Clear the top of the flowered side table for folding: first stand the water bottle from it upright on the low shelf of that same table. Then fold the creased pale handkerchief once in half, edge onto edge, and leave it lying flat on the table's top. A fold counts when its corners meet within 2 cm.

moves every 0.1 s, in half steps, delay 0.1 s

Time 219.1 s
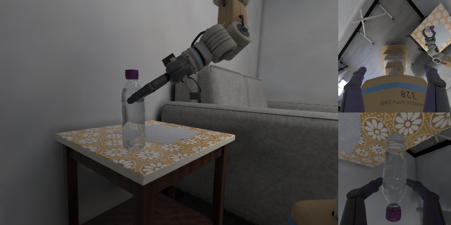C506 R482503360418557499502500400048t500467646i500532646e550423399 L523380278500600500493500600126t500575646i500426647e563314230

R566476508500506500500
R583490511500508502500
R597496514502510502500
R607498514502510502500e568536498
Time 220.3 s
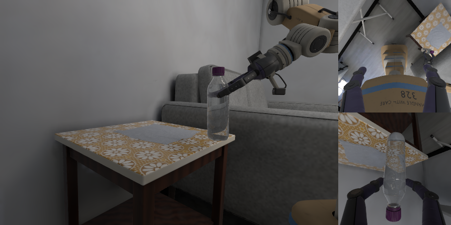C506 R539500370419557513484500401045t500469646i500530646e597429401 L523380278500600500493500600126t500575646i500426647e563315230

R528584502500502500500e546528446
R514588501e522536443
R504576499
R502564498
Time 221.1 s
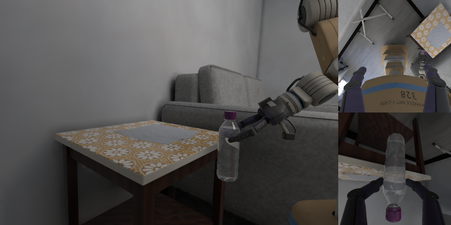C506 R546530371419557515482500402045t500469646i500530646e606441380 L523380278500600500493500600126t500575646i500426647e563315231

hold
hold
hold
hold
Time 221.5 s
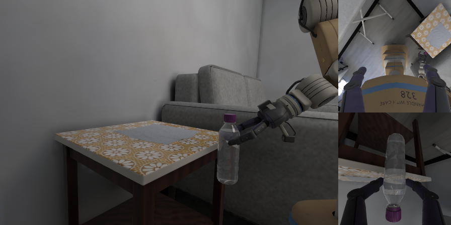C506 R546530371419557515482500402045t500469646i500530646e606441380 L523380278500600500493500600126t500575646i500426647e563315231

R502494498
R502492498
hold
hold
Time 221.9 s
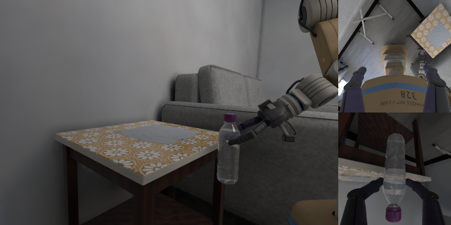C506 R546530371420557515482500402045t500469646i500530646e606441381 L523380278500600500493500600126t500575646i500426647e563315231

hold
R502498498 L503502496
R502506498e505510497 L503510496e504510503
R502518498e509520496 L502520498e505520503
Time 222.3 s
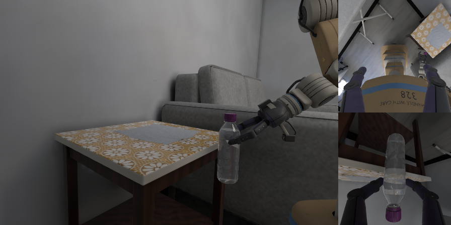C506 R546530371420557515482500402045t500469646i500530646e606441380 L523381278500600500493500600126t500575646i500426647e563315230

R502528500e511530496 L502530498e504532503
R502536500e509536494 L502538498500500500500e500538500
R502546498e506544489 L501548496e496542497
R502550498e505546487 L503552496e495544495
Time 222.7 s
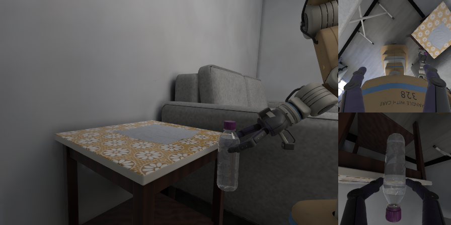C506 R546538371419557515482500402045t500469646i500530646e608449379 L523388278501600500493500600126t500575646i500426647e563323230

R502546498e504544491 L502548498e495544497
R502540498e503540496 L502542498e496542499
R502538498e502540498 L502540498e496542499
R502536500e504538501 L503538496e498540500
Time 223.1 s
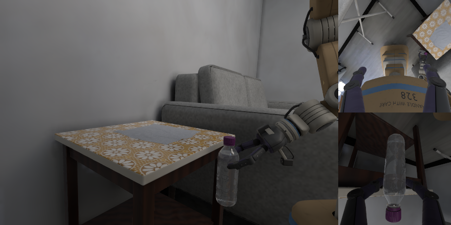C506 R546548371420557515482500402045t500469646i500530646e609458377 L523399278500600500493500600126t500575646i500426647e562332229

R502536500e504538499 L503538496e498542500
R502538498e502540498 L502540498e498542500
R502538498500500498500e502540500 L502540498e498544500
R500538500e502540498 L502540498e498542500
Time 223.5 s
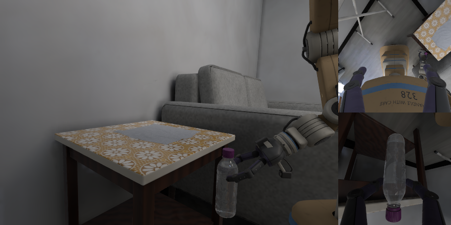C506 R547557371420558515482500402045t500469646i500530646e609467377 L523408278500600500493500600126t500575646i500426647e562341228

R500538500e501540496 L502542498e496542499
R502536498e501540496 L502538498e496540499
R502536498e501540496 L503538496e494542499
R502534498e501538496 L503536496e492542500
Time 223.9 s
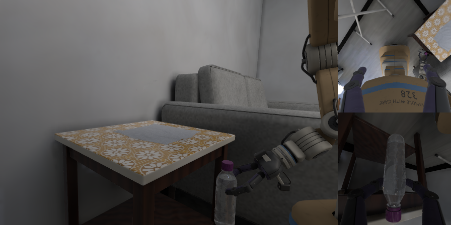C506 R547566371420558515482500402045t500469646i500530646e610475376 L523416278500600500493500600126t500575646i500426647e561349228

R502536498e501538496 L502538498e489544502
R500534500e501538496 L502536500e489544502
R500534500e501538496 L502538498e487546503
R500532500e502538498 L503536496e487544503
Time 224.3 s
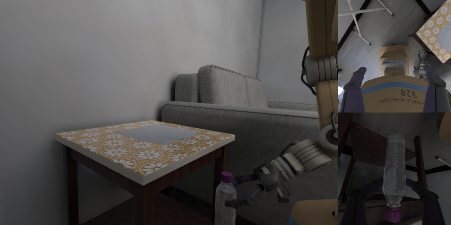C506 R547574371420558515482500402045t500469646i500530646e610481375 L523424278500600500493500600126t500575646i500426647e559356228

R500534498e503538496 L503536496e487546503
R500530498500500502500e504536501 L502530498e492546507
R500520500e505528503 L502522498e498538508
R500508500e506516501 L504510499e501522506
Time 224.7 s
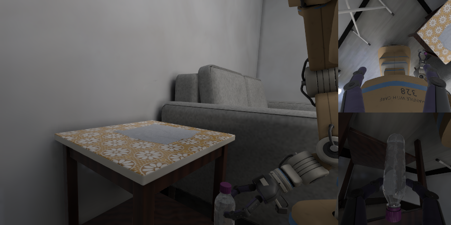C506 R546581371420558515482500402045t500469646i500530646e610489375 L523432278500600500493500600126t500575646i500426647e556365228

Le501508504
hold
hold
hold
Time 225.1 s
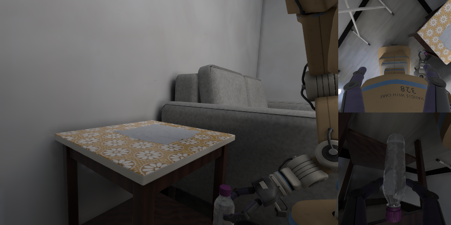C506 R546583371420558515481500402045t500469646i500530646e611490375 L523433278500600500493500600126t500575646i500426647e557367228

R483500511502502500500
R464502523502504500500
R452504533500506500500
R447504538500508502500
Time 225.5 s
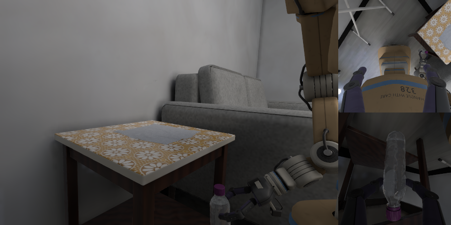C506 R542583373420557517480501402045t500469646i500530646e609491376 L523433278500600500493500600126t500575646i500426647e557368228

R442504541500508500500
R436506544500508500500
R436504544500508500500
R440506541500508500500
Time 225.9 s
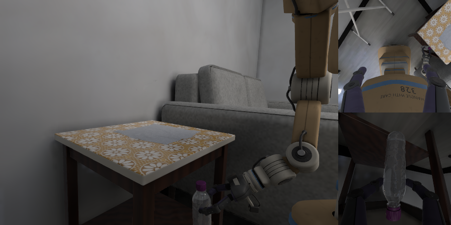C506 R530585382421557521475500403045t500469646i500530646e602494378 L523433278500600500493500600126t500575646i500426647e557368228

R448506536500506500500
R457510532500506500500
R468516524
R478522516
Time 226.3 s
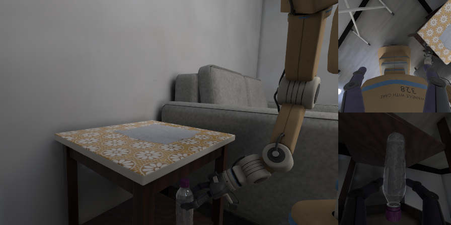C506 R519588390422557525470500405045t500469646i500530646e594497379 L523433278500600500493500600126t500575646i500426647e557367228

R488520510
R492514507
R498508502
R500500500
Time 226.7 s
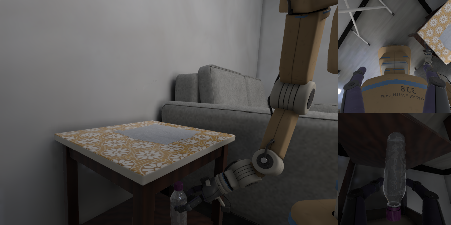C506 R515592393422557525470500405045t500469646i500530646e588500375 L523433278500600500493500600126t500575646i500426647e557367228

hold
hold
R500496500500500500500
hold
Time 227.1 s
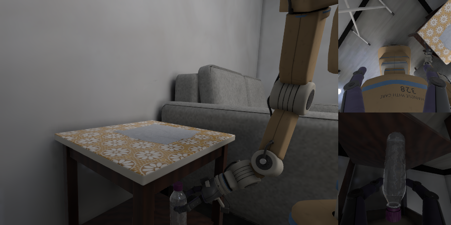C506 R515593393422557525469500405045t500469646i500530646e588500375 L523433278500600500493500600126t500575646i500426647e557368228

hold
R502496498
hold
R500496500
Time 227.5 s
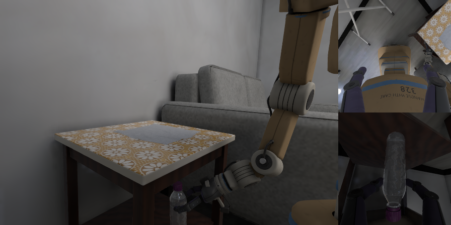C506 R515592393422557525469500405045t500469646i500530646e588500375 L523433278501600500493500600126t500575646i500426647e557368228

hold
hold
hold
Rt500508498i500489498
